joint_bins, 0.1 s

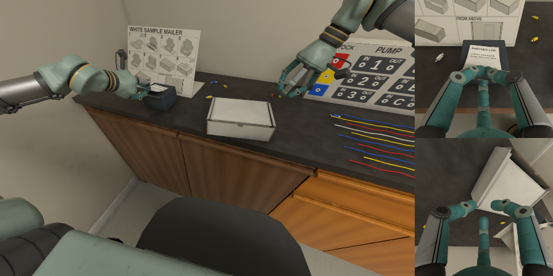R joints 113 26 -95 58 -96 115 85, 597 -148 148, -1 34 -94, -5 94 34, 29, tips 0 -23 147, 19 11 146, -19 11 146. L joints 125 75 -118 117 -133 52 -26, 581 382 110, 84 -12 -53, 14 -89 43, 0, tips 0 6 145, 5 -1 147, -5 -4 145. Torso joints 297. Base. Head 13 46. Camera 105 19 378, 68 15 -72, 22 -98 0

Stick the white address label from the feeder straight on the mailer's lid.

128 128 128 128 128 128 128 52 128 128 128 128 128 128 128 128 128 133 125 131 123 136 133 120 74 128 130 130 130 127 131 126 127 132 128 128 128 128 128 128
